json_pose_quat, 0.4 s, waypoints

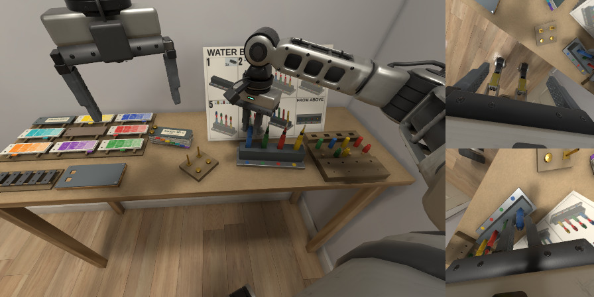R 451 -271 121, 0 0 -100, 85 53 0, 22. L 403 -15 292, 0 0 -100, 0 -100 0, 110. Camera 114 -33 447, 65 -29 -71, -41 -91 0
{"right": {"position": [0.451, -0.271, 0.121], "rotation": [0.002, -0.482, -0.876, 0.001], "gripper": 0.022}, "left": {"position": [0.403, -0.015, 0.292], "rotation": [0.000, 1.000, 0.001, 0.000], "gripper": 0.110}}

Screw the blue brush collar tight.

{"right": {"rotation": [0.002, -0.051, -0.999, 0.002]}, "left": {"position": [0.403, -0.016, 0.292]}}
